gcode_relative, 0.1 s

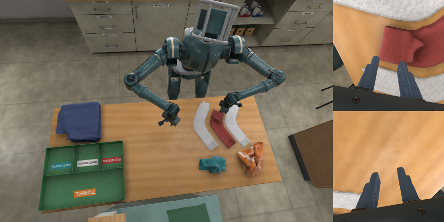R 448 -247 161, 0 0 -100, -70 -72 0, 30. L 356 159 108, -9 5 -99, 87 -47 -11, 32. Base. Camera 833 -403 1323, -37 12 -92, 11 99 8

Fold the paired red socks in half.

T2 G91 G1 X-1.3 Y3.7 Z-9.7 A-1.1 B-1.9 C0.1 S43.9
